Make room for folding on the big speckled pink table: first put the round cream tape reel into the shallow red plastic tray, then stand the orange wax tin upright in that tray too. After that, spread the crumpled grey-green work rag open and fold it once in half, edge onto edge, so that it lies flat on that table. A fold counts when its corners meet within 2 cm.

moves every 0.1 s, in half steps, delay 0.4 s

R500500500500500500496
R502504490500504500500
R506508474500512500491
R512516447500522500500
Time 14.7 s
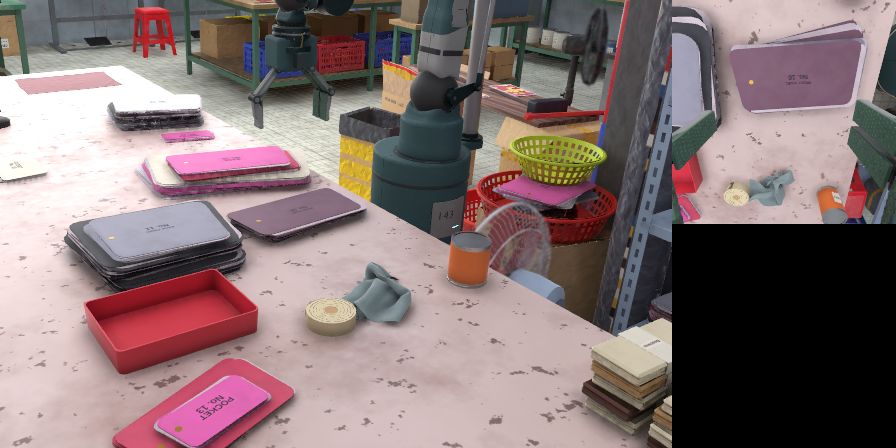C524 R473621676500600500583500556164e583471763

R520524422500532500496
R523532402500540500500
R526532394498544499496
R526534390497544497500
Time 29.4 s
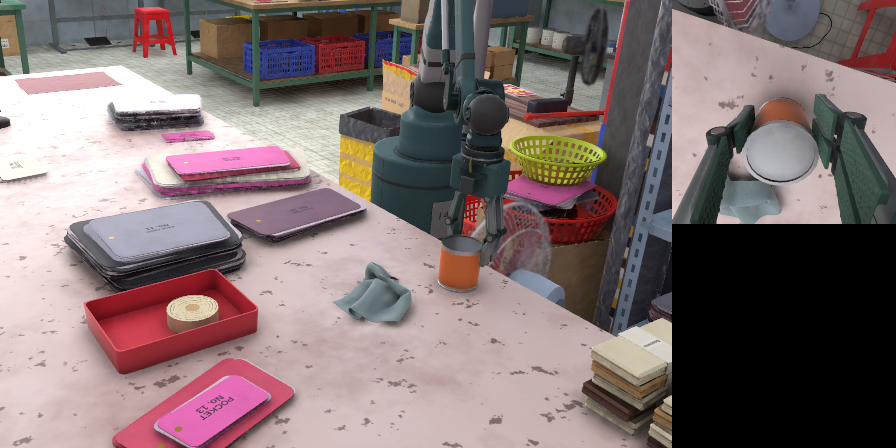C524 R578670610500600500576500436078e573478706

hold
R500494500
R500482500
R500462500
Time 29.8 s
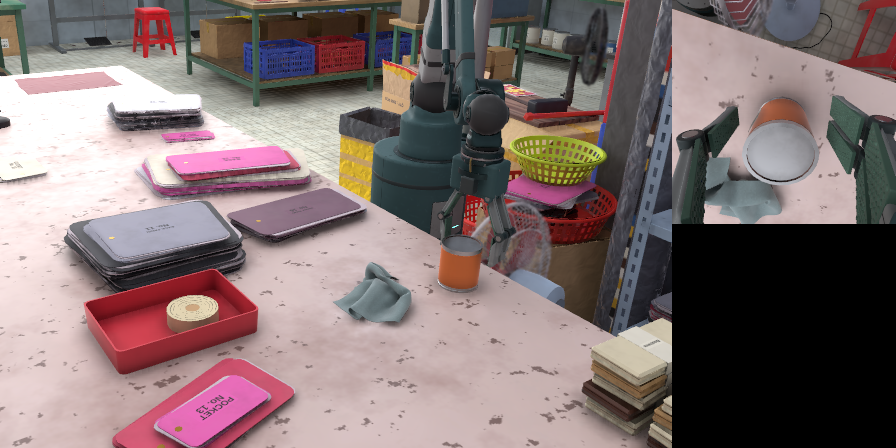C524 R578670610500600500576500435118e573478706

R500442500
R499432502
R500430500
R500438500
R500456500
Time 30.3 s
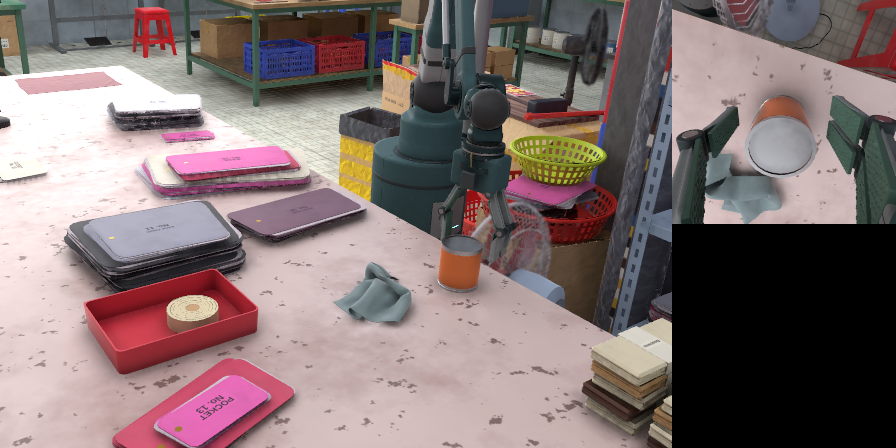C524 R578662609500600500576500435118e573475714

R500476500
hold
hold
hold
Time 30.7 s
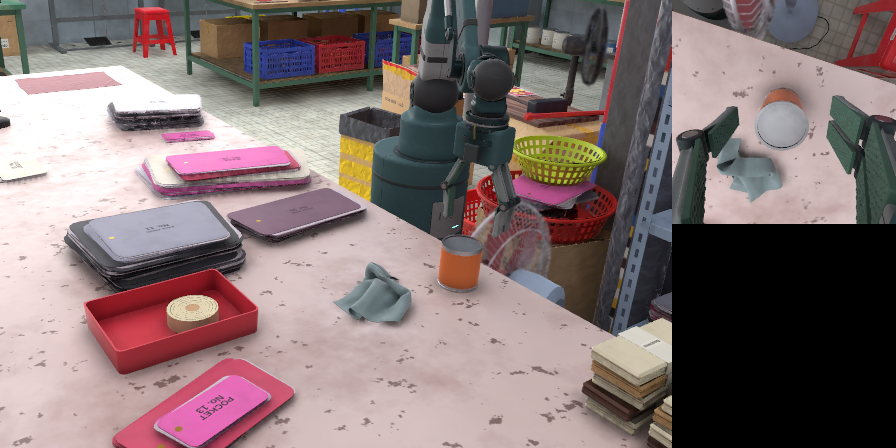C524 R578649610500600500576500435118e572472727

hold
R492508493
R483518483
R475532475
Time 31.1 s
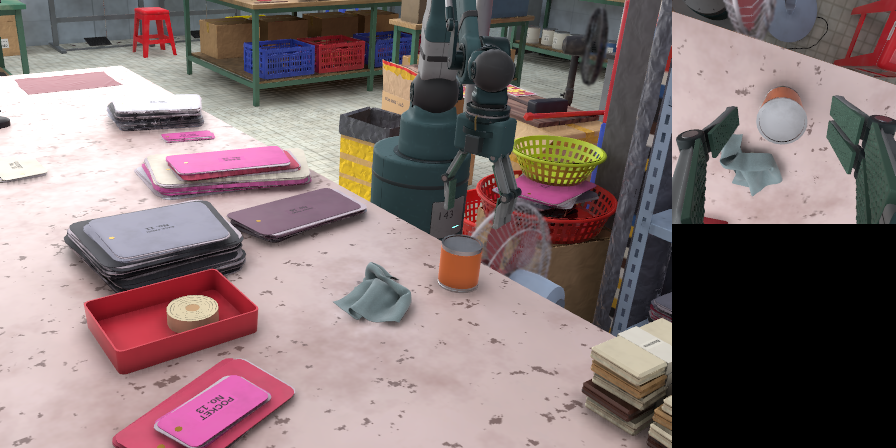C524 R578648609500600500576500435118e572472728

R473544475
R480558479
R491566490
R497562497
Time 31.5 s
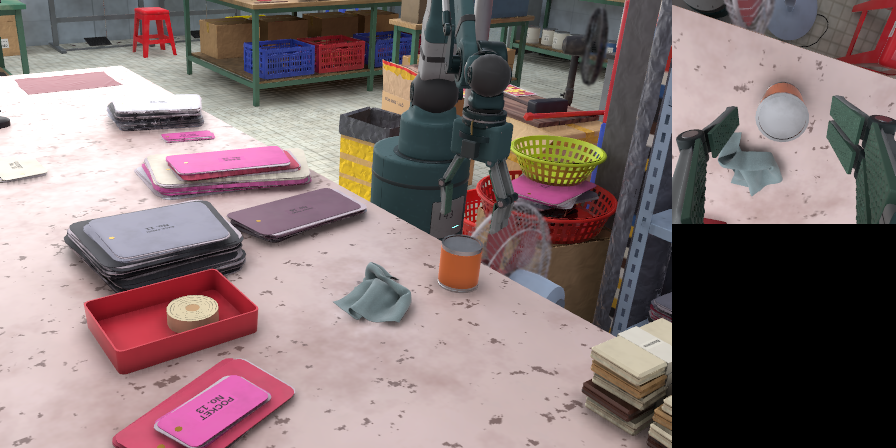C524 R574653606500600500576500435118e572473722

R498550499
R500532500
R502516501
R502504501
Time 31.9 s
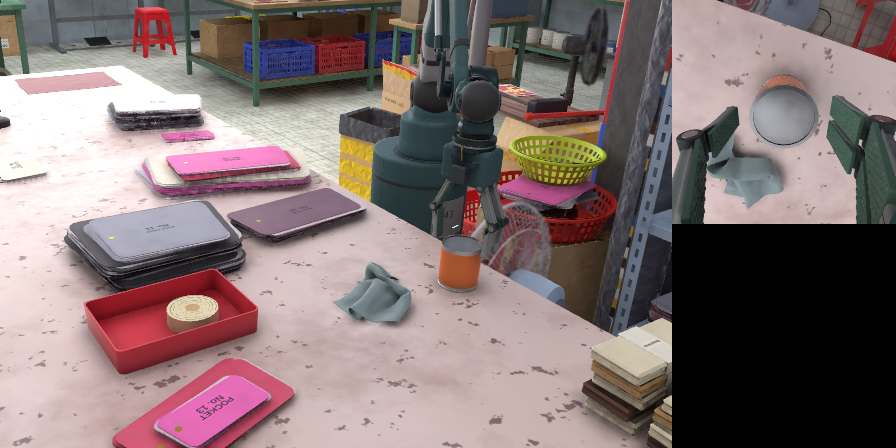C524 R571667603500600500576500435118e571478707

hold
R498500499501500498460
R500500500501500498460
R500500500500500500460
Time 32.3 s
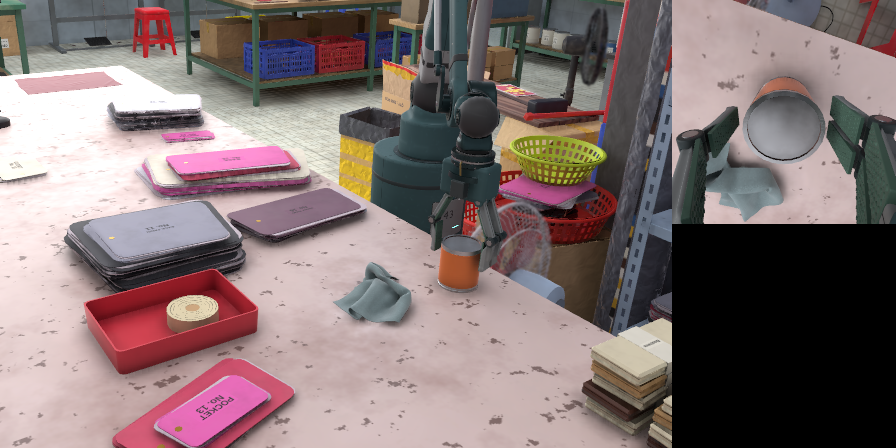C524 R572670603500600500576500435118e571479702

hold
hold
R500500500500500500464
hold
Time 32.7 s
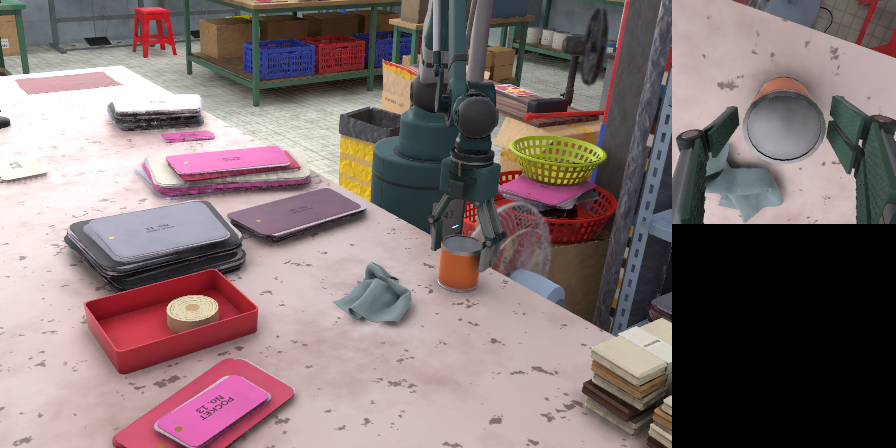C524 R571670604500600500576500435116e571479702

hold
hold
hold
hold
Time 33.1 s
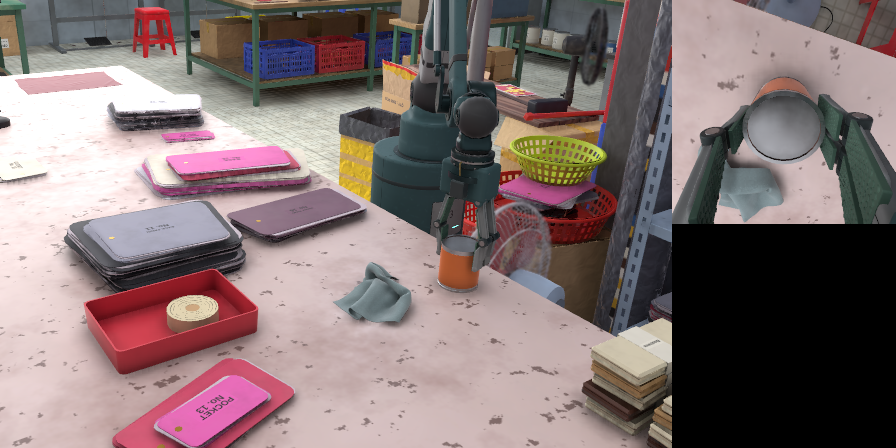C524 R571670603500600500576500435087e571479702

hold
R500490500
R498478499
R494454498
R489432496
R476422491
R461426485
R440442477
R424462470
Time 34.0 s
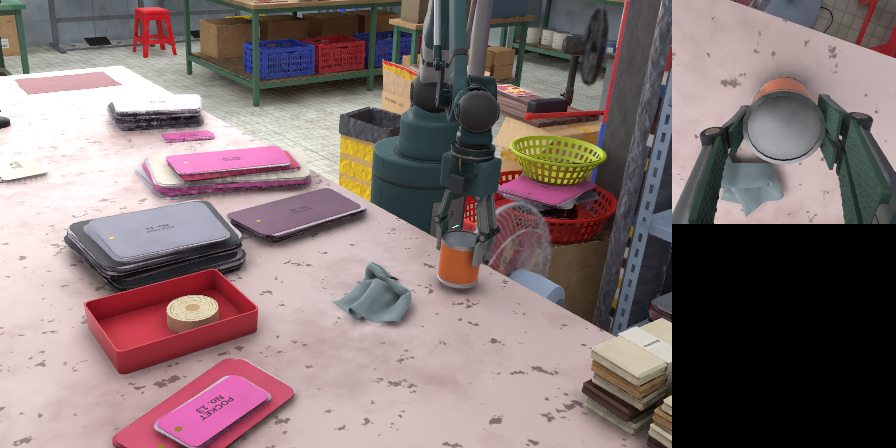C524 R571663603500600500576500435087e571476710

R407482464
R400494459
R396500457
R396498459
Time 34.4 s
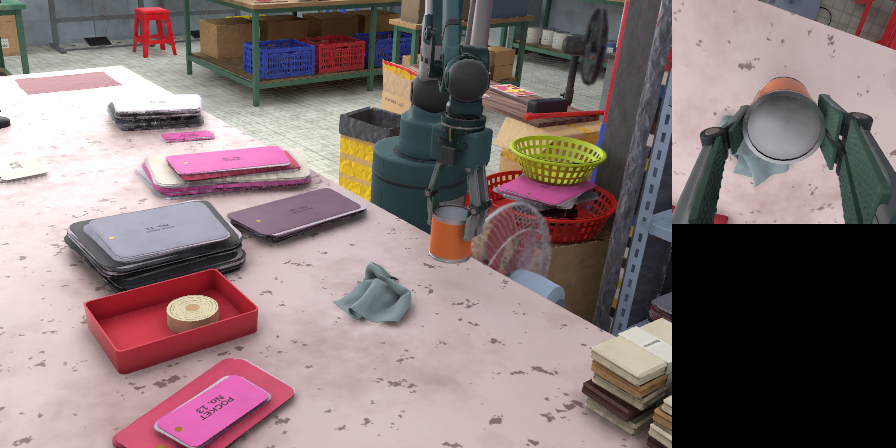C524 R558648598501600500576499436087e568474717

R396498459
R395498457
R395498457
R396498459
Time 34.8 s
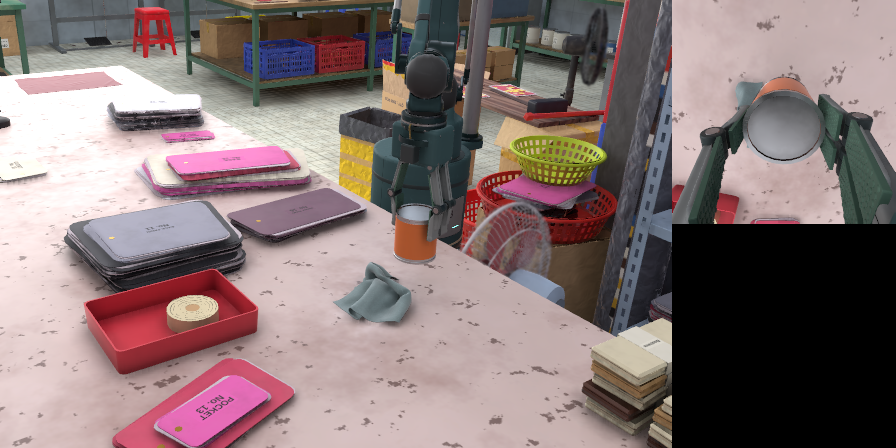C524 R535648589502600501576499436087e561477709

R396500459
R396500459
R396498457
R396498457
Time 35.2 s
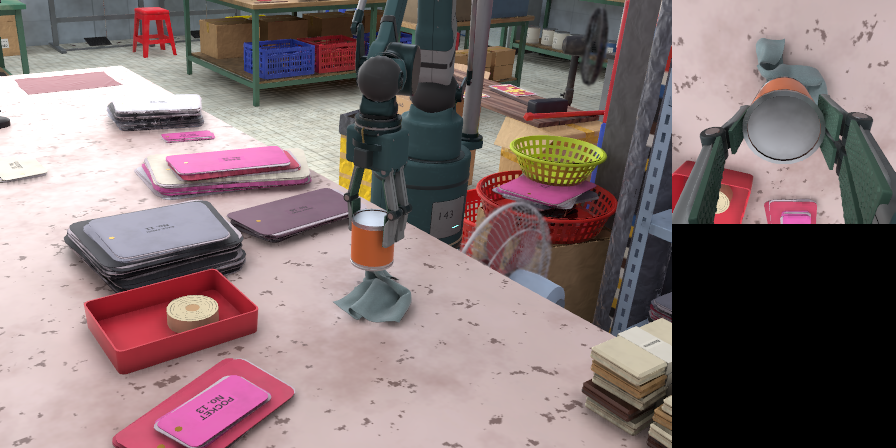C524 R515648581502600501576499435087e553481700

R395500457
R396500459
R396500457
R396498457
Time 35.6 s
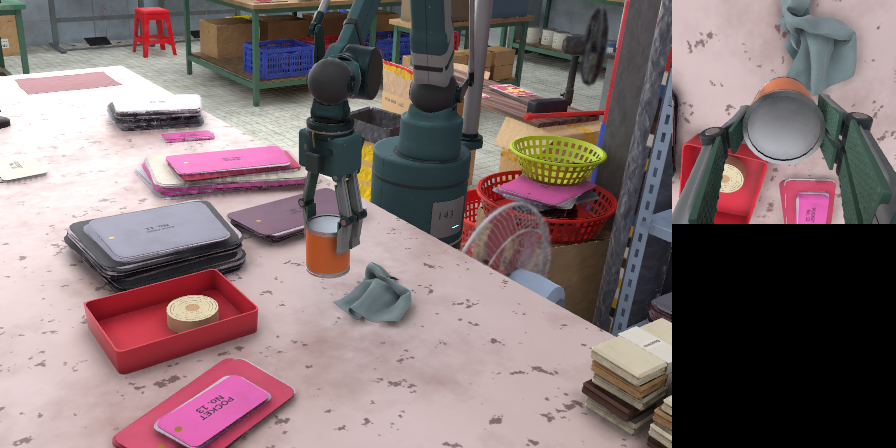C524 R490648571502600501576499436087e543487691

R396498457
R396498459
R396500457
R396500457
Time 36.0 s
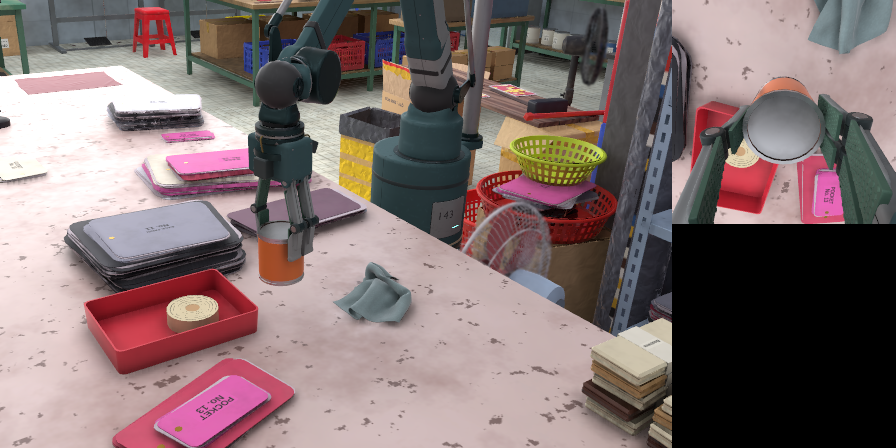C524 R467648562501600501576500435087e532495682

R396500459
R396500459
R398502458
R402504460
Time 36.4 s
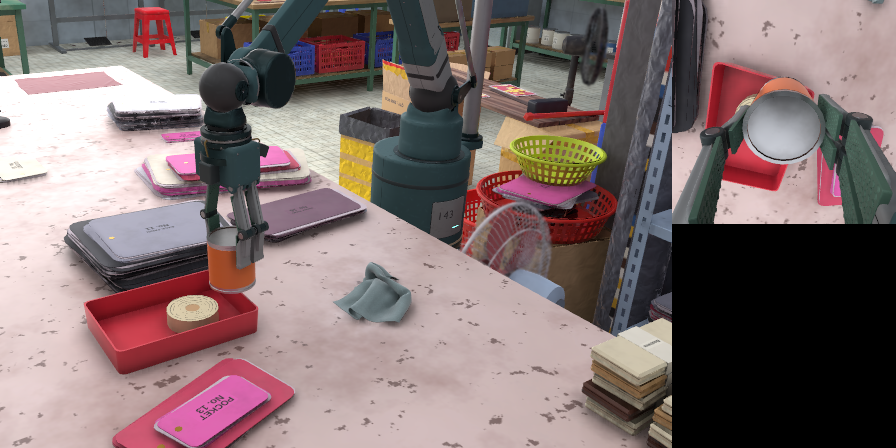C524 R447648554502600501576500436087e520505673

R415510465
R430514470
R454514480
R477512489
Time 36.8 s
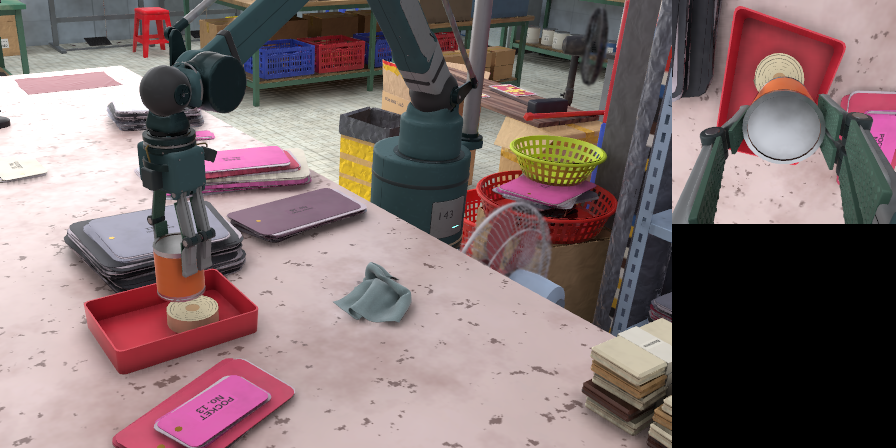C524 R424648545502600501576500436087e507518665

R491506494
hold
hold
hold
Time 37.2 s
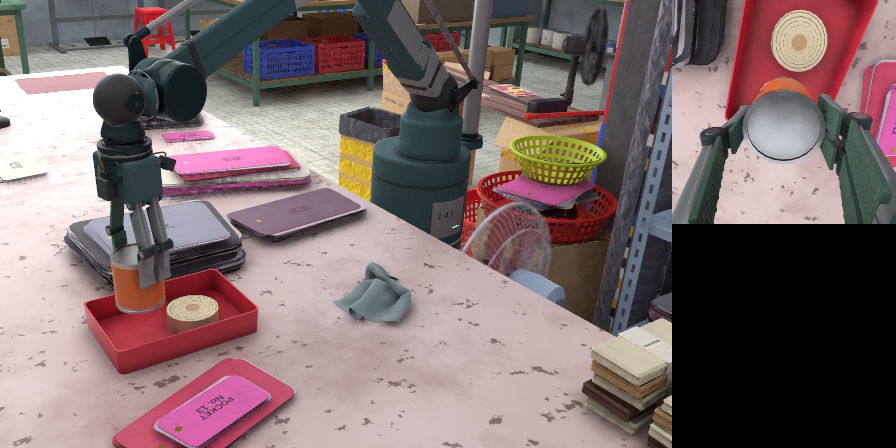C524 R410651540501600501576500435087e501526661

R500498500
R500504500
R500518500
R500538500
